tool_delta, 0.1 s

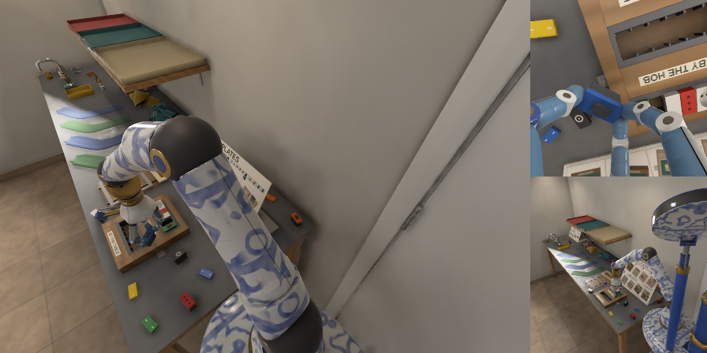R -356 630 401, -3 100 0, 13 0 99, 31, tips 0 -48 147, 8 7 147, -9 7 147. Base. Head -39 45. Camera 742, 0 70 71, 100 0 0

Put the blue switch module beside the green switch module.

R500522498500500518485t500511499i498493498m501493498 B500500500
